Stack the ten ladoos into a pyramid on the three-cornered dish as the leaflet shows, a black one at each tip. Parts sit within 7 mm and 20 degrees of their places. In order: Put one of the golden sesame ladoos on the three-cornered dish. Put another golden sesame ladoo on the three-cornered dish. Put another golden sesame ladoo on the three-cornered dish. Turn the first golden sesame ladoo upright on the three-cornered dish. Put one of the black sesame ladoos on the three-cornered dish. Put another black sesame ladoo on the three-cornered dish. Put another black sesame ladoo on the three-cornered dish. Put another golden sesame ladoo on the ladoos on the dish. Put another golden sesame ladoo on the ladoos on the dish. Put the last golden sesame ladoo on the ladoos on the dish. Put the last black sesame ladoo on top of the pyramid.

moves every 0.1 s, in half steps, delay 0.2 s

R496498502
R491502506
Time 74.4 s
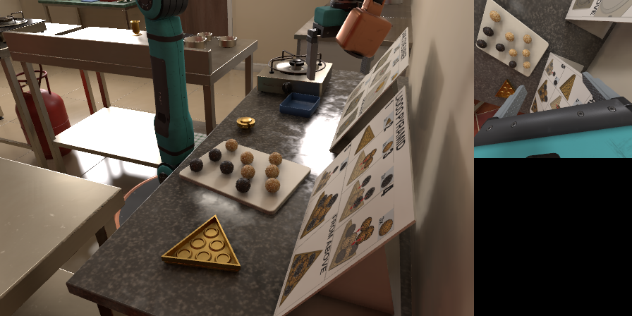C532 R553563430500600500597500524110

R480508510500496500492
R464516518500494500500
R449522524500490500484
R433530532500484500500
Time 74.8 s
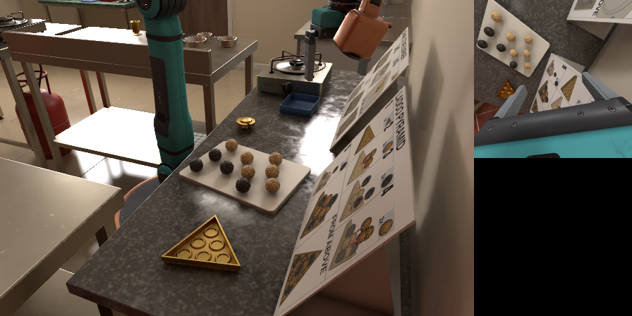C532 R552564431500600500597500525102

R421540538500480500487
R413548539498474499500
R409554541500472500488
R409558541500468500500
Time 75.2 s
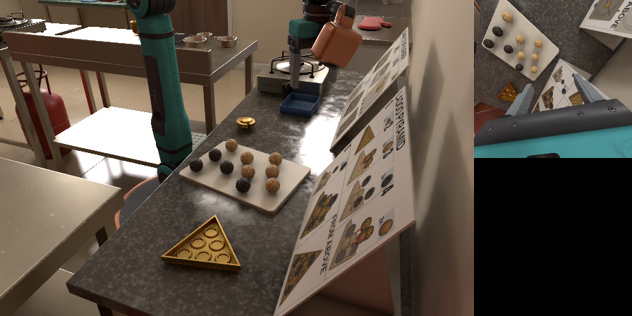C532 R540570436500600500594500535079

R412564544500466500489
R416568542500466500500
R420570540500466500494
R426576534500468500500
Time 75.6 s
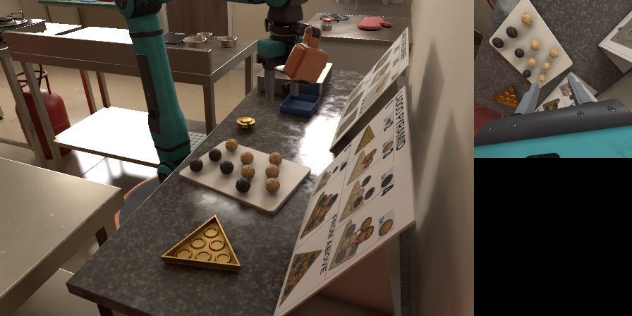C532 R525581443501600500585499552056

R433580532500468500500
R444580528499474502500
R456574522499478502500
R469564514498484499500
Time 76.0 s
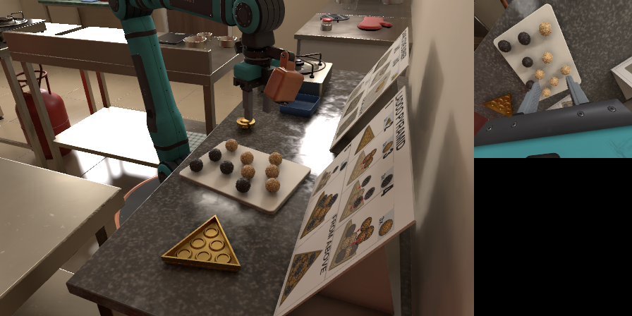C532 R512595449501600501573499568050

R480552510500488500500
R488540506500492500500
R494532505500494500500
R496528505500496500500
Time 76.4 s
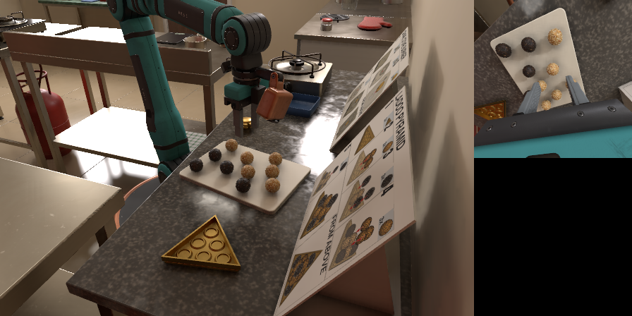C532 R507606451500600500566500575050

R498522503500496500500
R499516502
hold
hold
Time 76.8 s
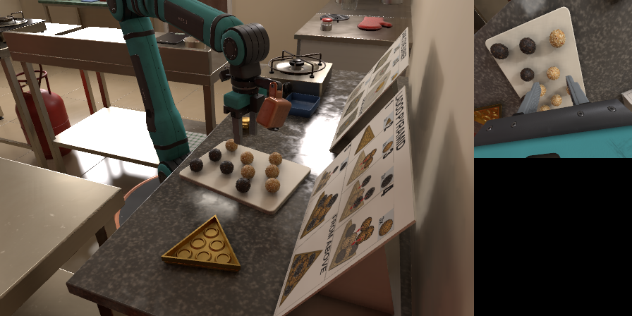C532 R506611451500600500564499577050

hold
hold
hold
hold
R499496504
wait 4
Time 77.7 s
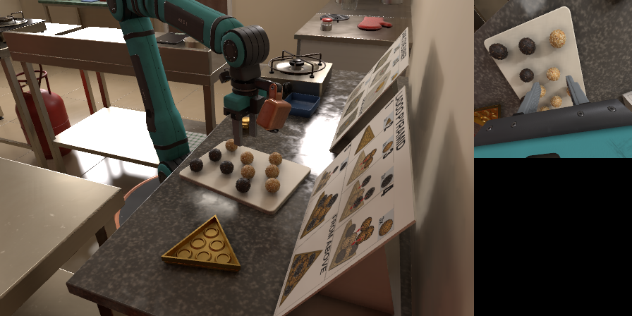C532 R506612451500600500564499577050

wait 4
R502510501
R502524501
R502538501
R500542503
R500540503
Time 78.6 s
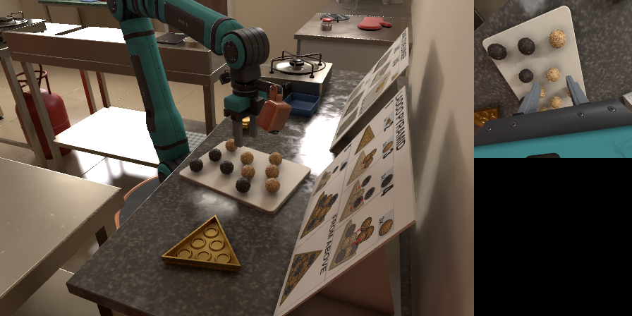C532 R506613451500600501564499577050

R500536503
R502530501
R499528502
R499522502
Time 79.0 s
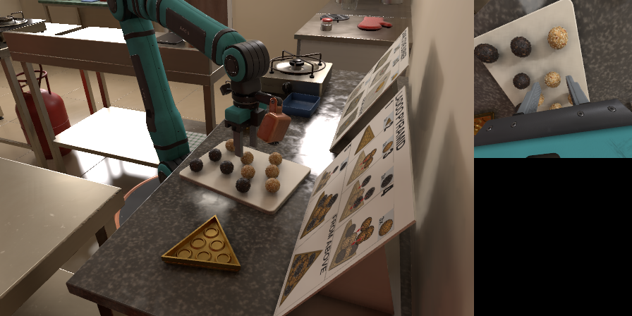C532 R506621451500600501564499577050

R499518502
R499512502
hold
hold
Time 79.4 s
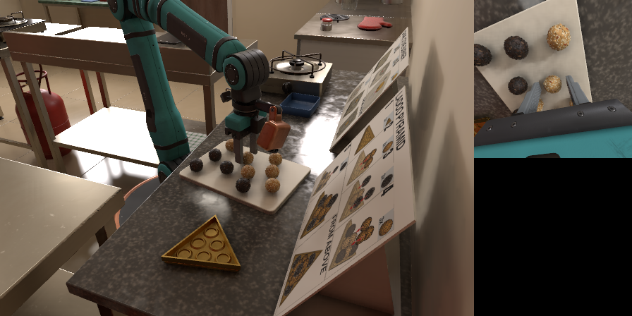C532 R506625451500600501564499577050

hold
R499498502498500499497
R499498502498500499496
R500498503500500500497
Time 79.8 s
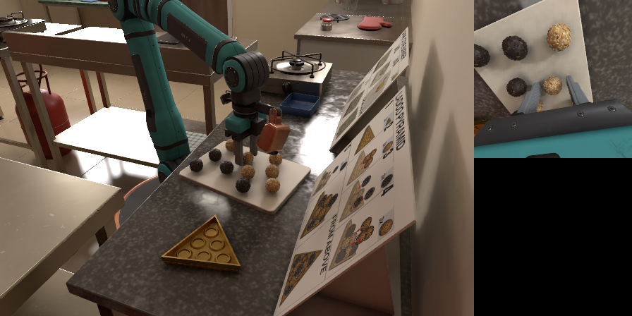C532 R506626451500600501564499577050

hold
R502498501500500500497
R499498502
R499498502500500500497
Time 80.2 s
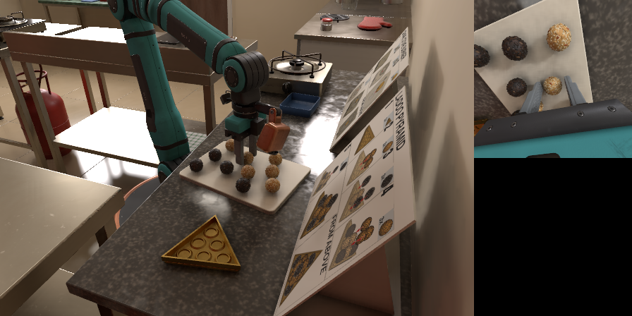C532 R506626451500600500564499577044

hold
R499498502500500500497
hold
R499498502500500500497
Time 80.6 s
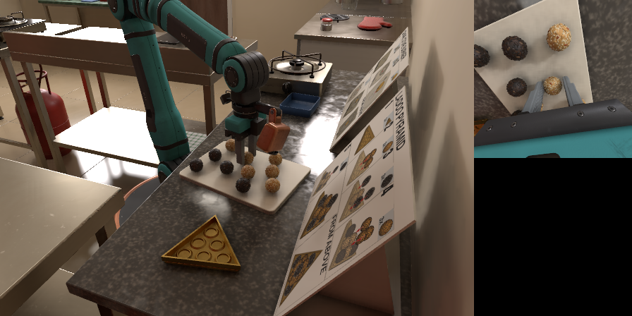C532 R506626451500600500564499577038

hold
hold
hold
R500482500
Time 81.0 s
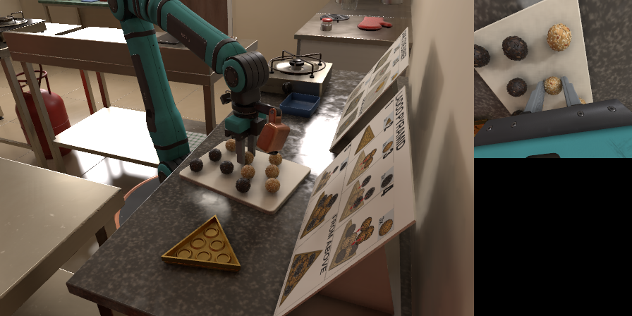C532 R506626451500600501564499577034

R500464500
R498442496
R494428488
R487420468
R478420446
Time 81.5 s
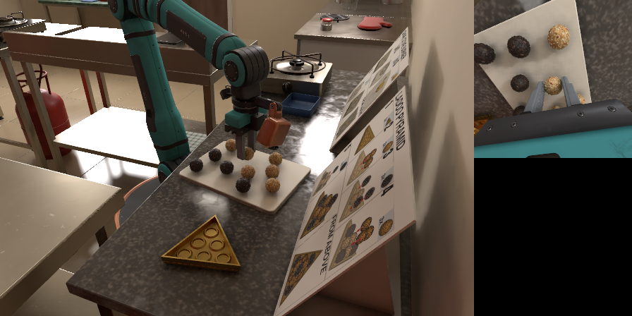C532 R506621451500600501564499577034

R471434423
R464450405
R461466393
R457476387
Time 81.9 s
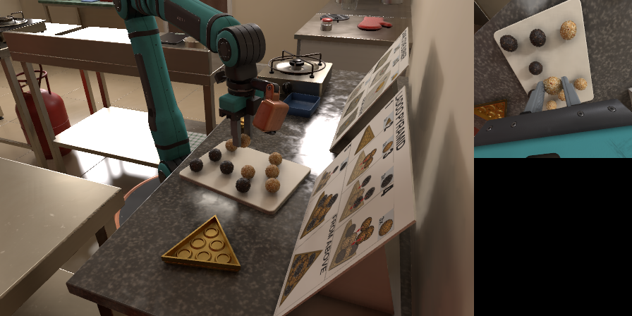C532 R503608443501600501564499577034

R456486386
R453494387
R453502387
R454508385
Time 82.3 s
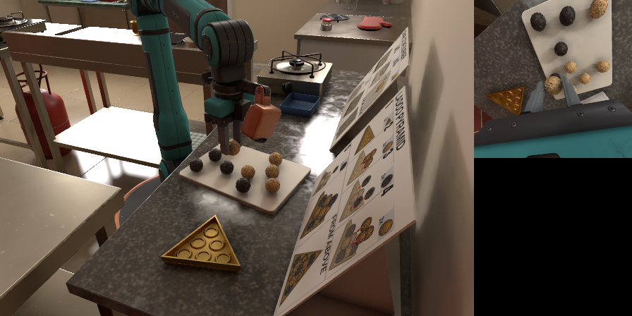C532 R496603424501600501564499577034

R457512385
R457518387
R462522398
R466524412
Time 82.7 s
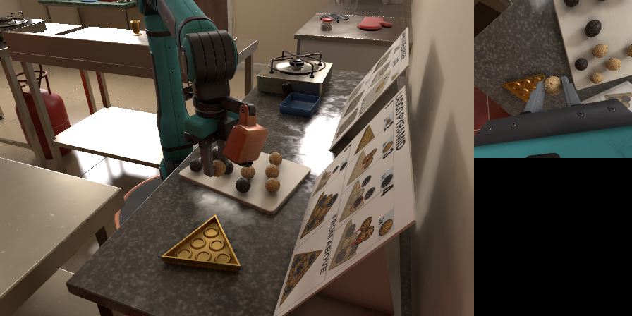C532 R489604403501600501564499577034

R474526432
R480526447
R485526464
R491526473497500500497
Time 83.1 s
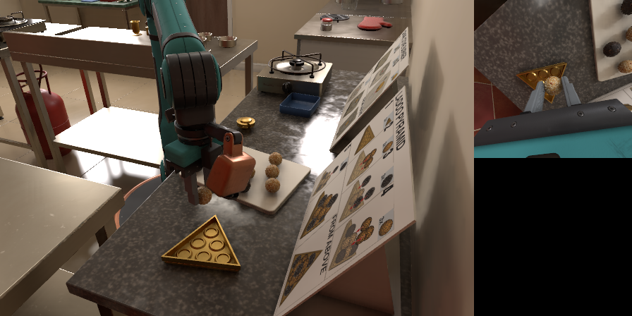C532 R483608387501600501564499577034

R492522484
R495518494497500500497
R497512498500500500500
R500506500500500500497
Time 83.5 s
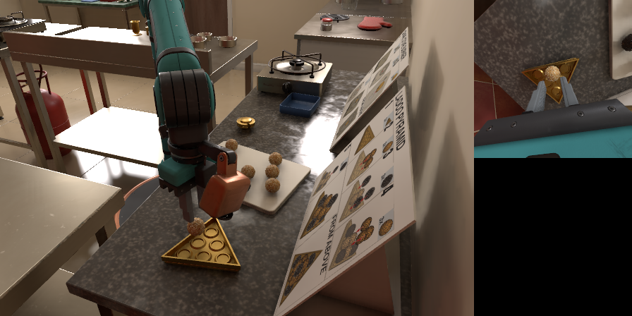C532 R481613381501600500564500577029

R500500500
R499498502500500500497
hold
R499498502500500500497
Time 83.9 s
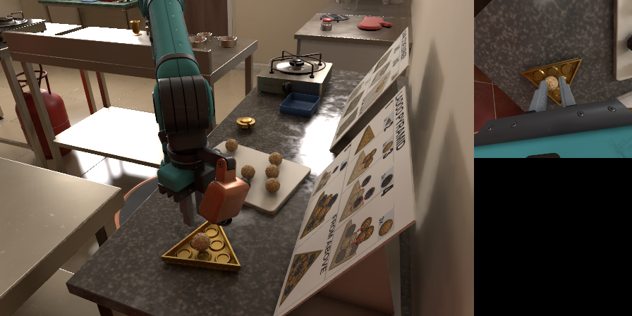C532 R480615381500600500564500577023

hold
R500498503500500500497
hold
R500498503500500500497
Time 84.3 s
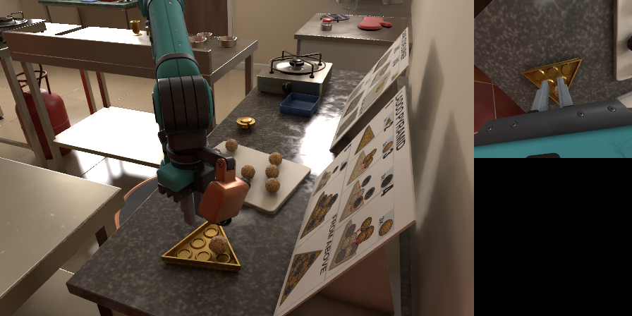C532 R480615381500600500564500577017

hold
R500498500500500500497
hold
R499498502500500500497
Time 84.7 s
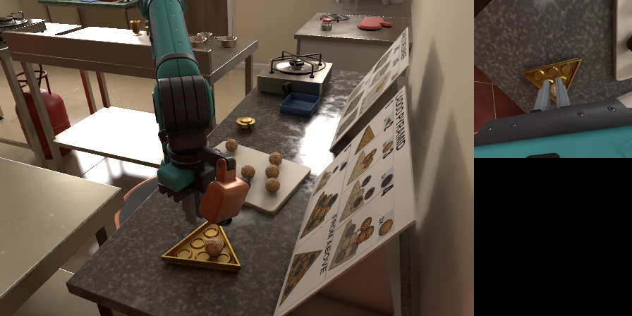C532 R480615381500600500564499577011

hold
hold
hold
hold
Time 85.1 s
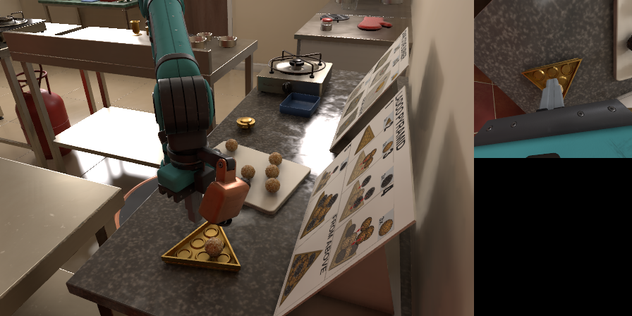C532 R480615381500600500564499577000

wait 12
R509498494500500500540
R517498488500500500540
R524498481500500500540
R524498481498500499523
R524498481
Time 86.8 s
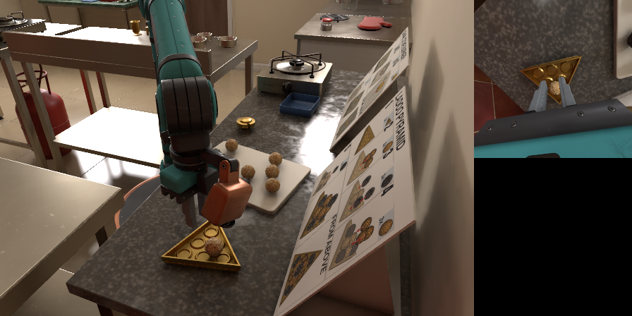C532 R482615379500600501564499577034

R523500483
R522508484500500500500
R519516484
R513522490
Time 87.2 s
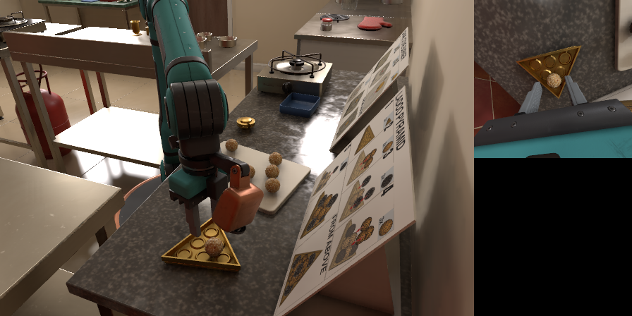C532 R486615376501600500564500577047

R508526493
R501528498
R500530500
R499528502
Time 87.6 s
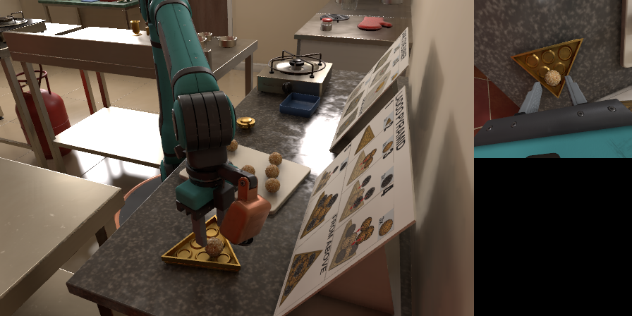C532 R489619374501600500564499577047

R502526501
R502522501
R502518501
R499510502
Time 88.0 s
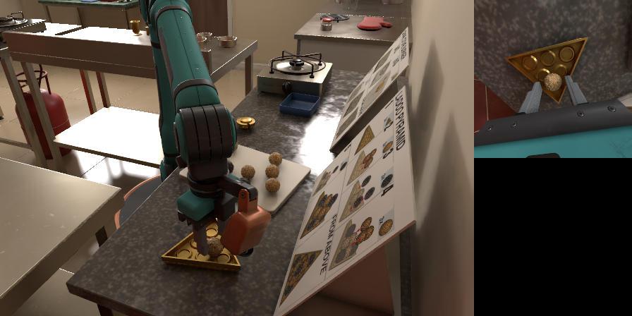C532 R489625374501600500564499577047

hold
hold
hold
R499496502500500500496
hold
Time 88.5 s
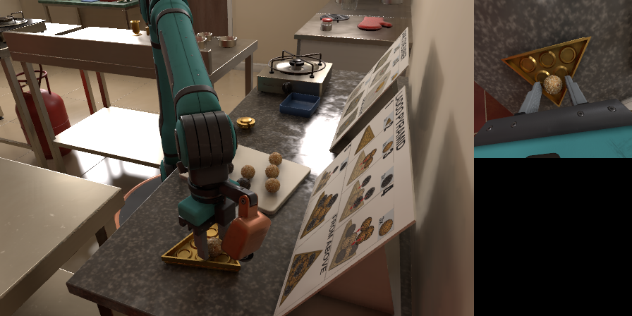C532 R489627374501600500564499577047

R499498502500500500496
hold
R500498503500500500496
hold
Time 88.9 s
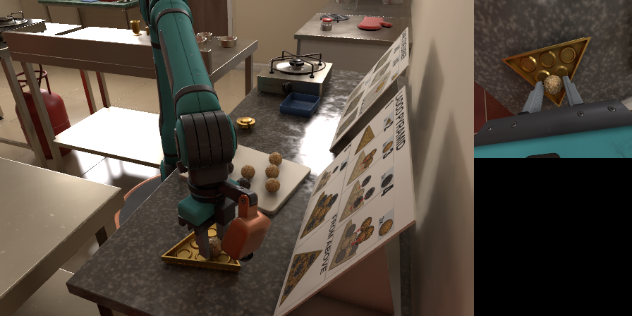C532 R489627374501600500564499577039

R500496503500500500496
hold
hold
hold
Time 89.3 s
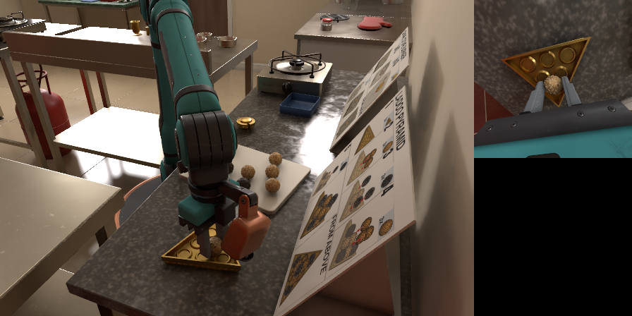C532 R489627374501600500564499577034

R498490503
R496480505
R490476510
R484478515
R478484519
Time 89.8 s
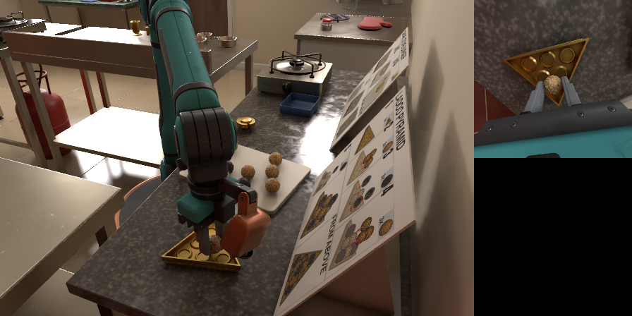C532 R488625374501600500564499577034

R476488519
R476492519
R477496520
R478502519
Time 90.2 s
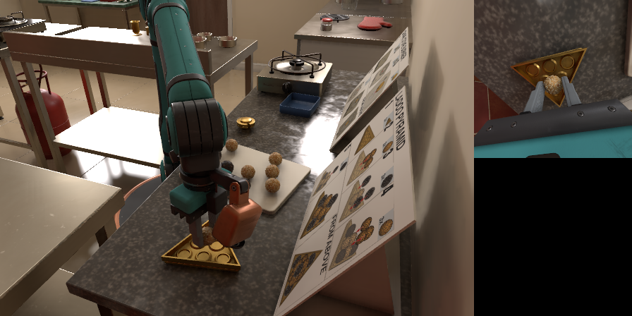C532 R485623377501600500564499577034

R482506517
R486510512
R491510508
hold
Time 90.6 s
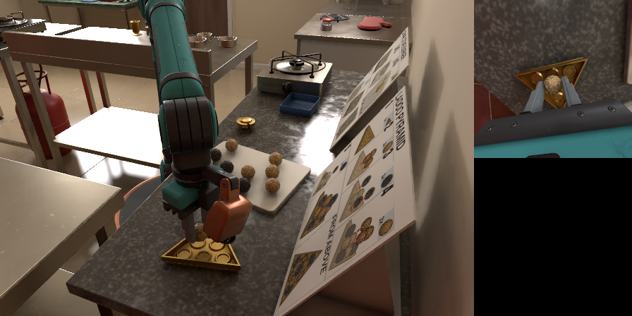C532 R481623380501600500564499577034

hold
hold
hold
R498504503
R498510503
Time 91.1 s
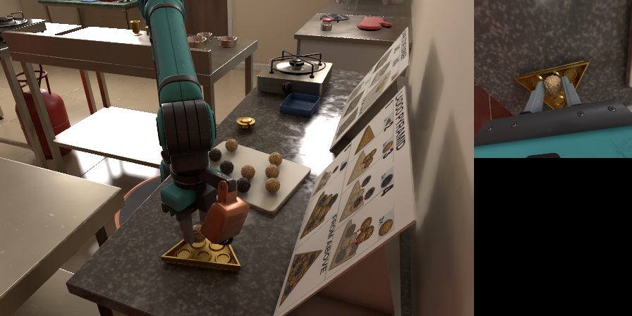C532 R480625380501600500564499577034

R499512504
R499510504
hold
R499502502500500500515
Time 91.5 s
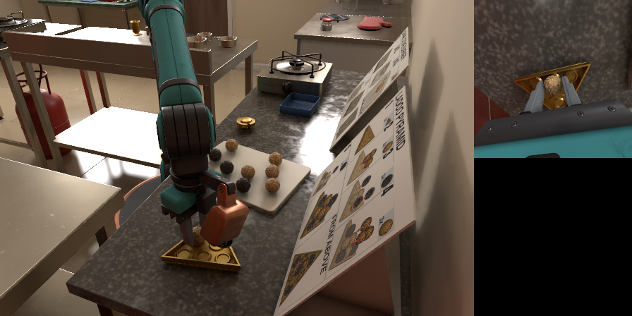C532 R480627381501600501564499577034

R499500502500500500511
hold
hold
hold
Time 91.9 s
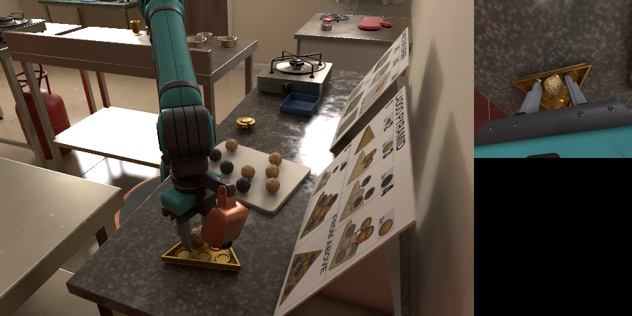C532 R480627381501600501564499577045

hold
R502488501
R502480501
R500466503
R499460504
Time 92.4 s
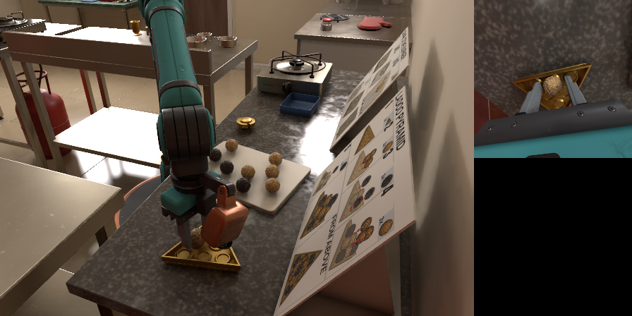C532 R480627381501600501564499577045

R500456503
R502458501
R502470501
hold
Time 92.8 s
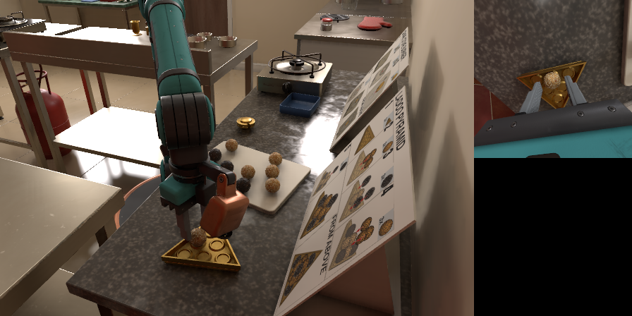C532 R480621381501600500564499577045

R499494502
hold
hold
R509492512500502500500
R517488523500506500500
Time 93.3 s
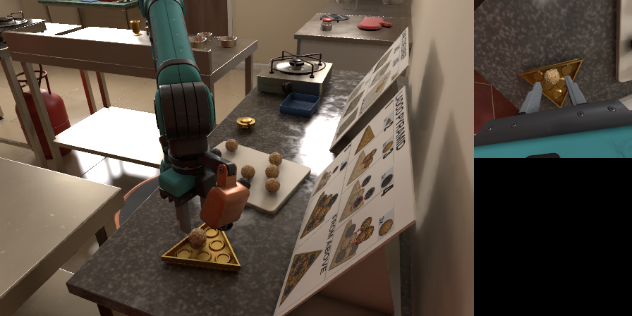C532 R480617381501600501564499577045

R529484542500512500500
R535482557500518500505
R544482571498524499500
R551484581498530499500
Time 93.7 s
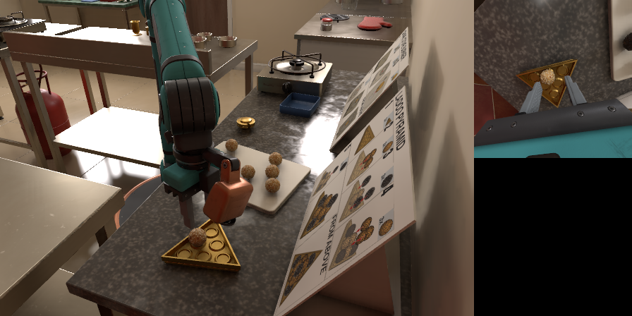C532 R483616384500600501567499575045

R558488589500536500500
R560492590500542500500
R558492589500544500500
R555494589500544500500
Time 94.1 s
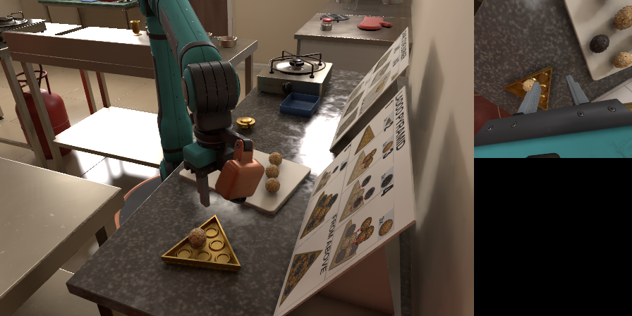C532 R492614397500600500578500562050

R554494588501544498500
R554496588501544498500
R556498588501546498500
R556502588501544498500
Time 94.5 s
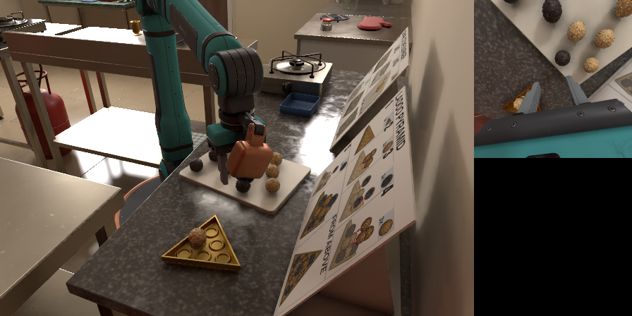C532 R502613413500600499592500539050

R558504592501544498500
R559504595501542498500
R560508593500540500500
R558512589500536500500
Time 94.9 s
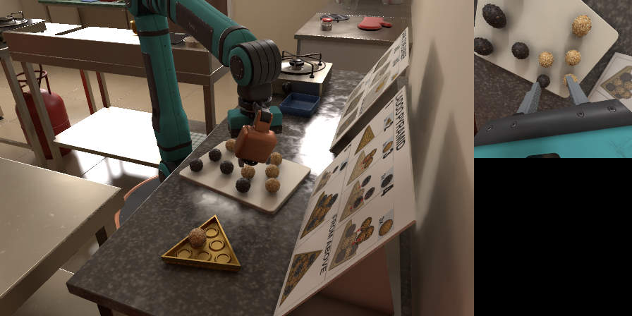C532 R512613428500600499599500513050

R552518577501530498500
R542524564501524498500
R529530545501516498500
R517536528
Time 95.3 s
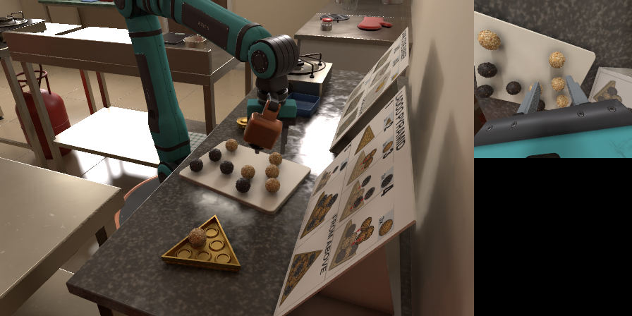C532 R522616443500600499600500491050

R505538514
R501534506
R500530503
R500524503
